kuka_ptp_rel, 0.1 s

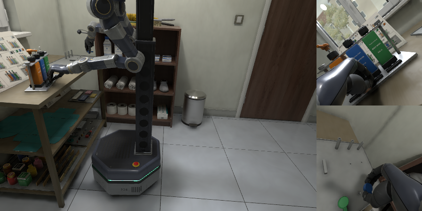R joints 103 51 -88 96 23 -70 50, 382 -551 841, 0 0 -100, 56 -83 0, 20, tips 15 30 124, 23 64 125, 6 66 125, -10 41 57, -22 41 52. L joints 27 -29 -43 98 -91 -15 75, 429 48 789, 58 -2 -81, -81 2 -58, 0, tips 14 -49 123, 22 -56 126, 3 -52 126, -13 -47 122, -28 -49 109. Torso joints 576. Base. Camera -147 1175 1199, -5 -89 -45, -100 3 5

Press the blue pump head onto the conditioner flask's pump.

R: PTP_REL {A1 -1.27, A2 -0.71, A3 -0.53, A4 3.17, A5 -1.47, A6 -3.34, A7 2.15}
R: GRIP(4.9)
R: SET_thumb({thumb_x 0.1, thumb_y 3.7, thumb_z -2.2})
R: SET_index({index_x -0.4, index_y -1.9, index_z -0.9})
R: SET_middle({middle_x 0.0, middle_y -1.9, middle_z -1.0})
L: GRIP(0.1)
